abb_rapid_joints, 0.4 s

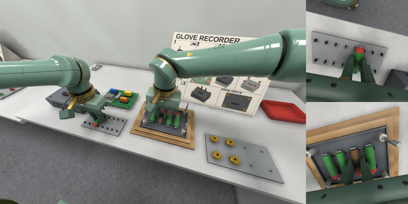R joints 129 1 -108 90 -94 88 -123, 491 57 855, 1 0 -100, 0 100 0, 17. L joints 135 73 -115 133 129 -103 91, 416 303 843, -1 0 -100, 0 100 0, 16. Torso joints 154. Base. Camera 235 22 1186, 68 19 -70, 27 -96 0
T_ROB_R: MoveAbsJ [129.3,0.5,-107.6,89.9,-94.2,87.8,-122.6], vmax, fine, tool0;
T_ROB_R: g_MoveTo 16.5;
T_ROB_L: MoveAbsJ [135.3,73.0,-115.1,133.5,128.7,-103.4,90.7], vmax, fine, tool0;
T_ROB_L: g_MoveTo 16.5;
Set_torso [153.8];
Set_base [0.0,0.0,0.0];

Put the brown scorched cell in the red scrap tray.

T_ROB_R: MoveAbsJ [128.9,0.4,-107.8,89.7,-94.4,87.6,-122.5], vmax, fine, tool0;
T_ROB_R: g_MoveTo 10.0;
T_ROB_L: g_MoveTo 9.6;
Set_base [0.2,-0.2,0.0];
